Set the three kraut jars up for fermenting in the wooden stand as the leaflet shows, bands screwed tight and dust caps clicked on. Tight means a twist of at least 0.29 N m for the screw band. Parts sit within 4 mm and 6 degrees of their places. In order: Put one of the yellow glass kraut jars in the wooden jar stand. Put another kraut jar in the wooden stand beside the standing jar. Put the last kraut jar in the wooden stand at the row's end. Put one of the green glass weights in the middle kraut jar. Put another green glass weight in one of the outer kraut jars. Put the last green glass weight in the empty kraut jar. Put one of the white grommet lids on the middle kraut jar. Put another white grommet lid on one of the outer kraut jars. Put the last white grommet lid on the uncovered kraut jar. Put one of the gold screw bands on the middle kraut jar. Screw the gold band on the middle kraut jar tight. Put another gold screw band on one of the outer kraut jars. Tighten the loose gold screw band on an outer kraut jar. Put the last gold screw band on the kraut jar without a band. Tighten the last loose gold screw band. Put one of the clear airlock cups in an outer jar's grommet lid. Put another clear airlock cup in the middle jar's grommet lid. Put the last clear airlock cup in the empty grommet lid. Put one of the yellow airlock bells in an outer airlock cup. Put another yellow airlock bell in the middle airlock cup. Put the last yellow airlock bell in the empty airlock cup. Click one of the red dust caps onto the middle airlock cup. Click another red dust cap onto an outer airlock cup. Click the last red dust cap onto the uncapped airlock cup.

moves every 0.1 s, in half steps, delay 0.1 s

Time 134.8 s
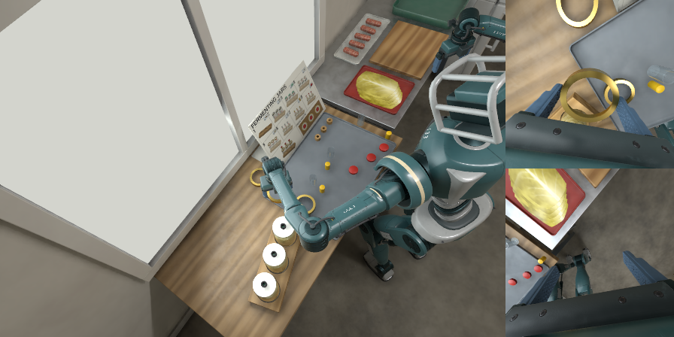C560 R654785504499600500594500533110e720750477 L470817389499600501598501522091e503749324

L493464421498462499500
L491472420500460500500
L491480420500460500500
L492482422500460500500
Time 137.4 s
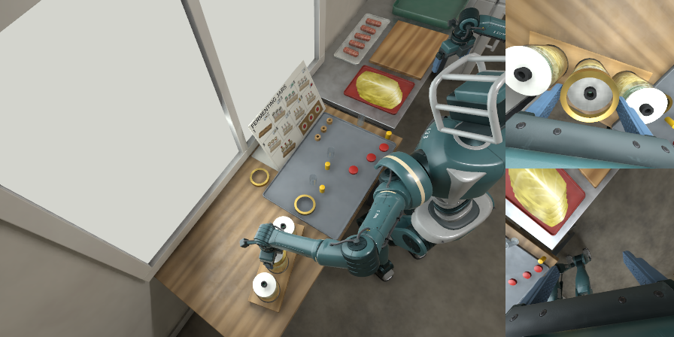C560 R654785504499600500594500533110e720749477 L466813327499600500527500596091e529728303

L500512500
L500510500
L500508500
L500506500
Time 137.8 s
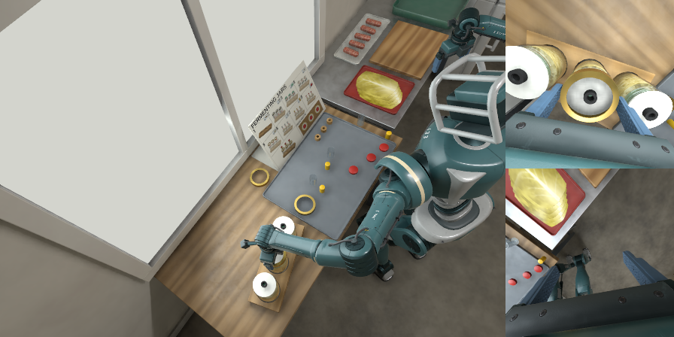C560 R654785504499600500594500533110e720749477 L466815327499600500527500596091e528729303

L500504500
L500506500
L501506498
hold
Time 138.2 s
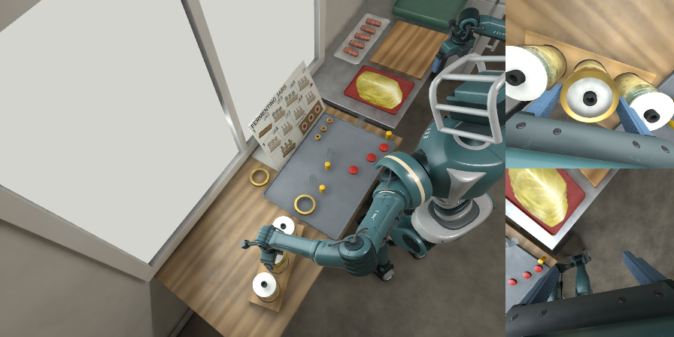C560 R654785504499600500594500533110e720749477 L466816327499600500527500596091e528729303

hold
L501502498500522500500
L501502498500548500500e503512492
L501504498500576500500
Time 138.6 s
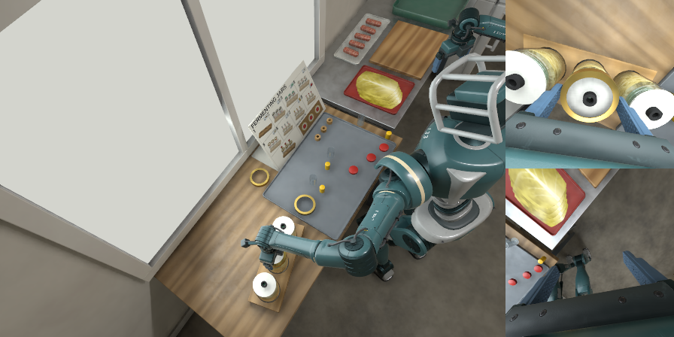C560 R654785504499600500594500533110e720749477 L466816327499600500537500593091e528729303

L501504498500594500500
L501504498500600500500
L501504498500602500500e503518492
L501504498500604500500
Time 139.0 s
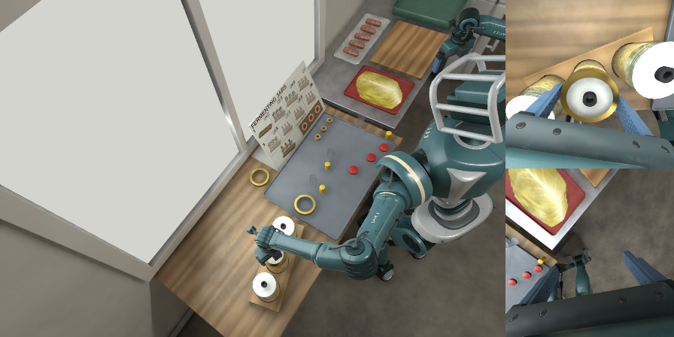C560 R654785504499600500594500533110e721749477 L465817327499600501586500550091e528732301

L501504498500604500500
L501504498500602500500e506516492
L501504498500602500500
L500504500500602500500
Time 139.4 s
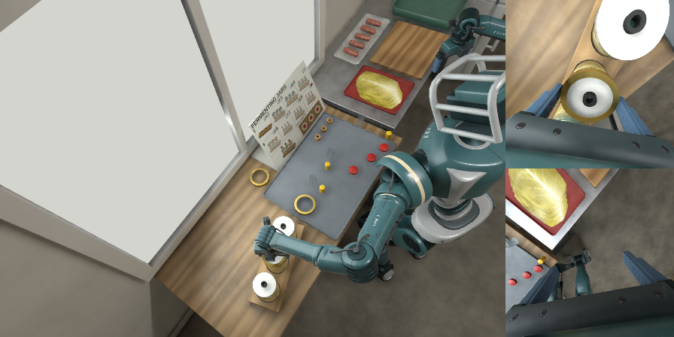C560 R654785504499600500594500533110e721749477 L463817327500600501598500478091e529735300

L500504500500602500500
L501504498500604500500e504514493
L501504498500604500500
L501504498500602500500
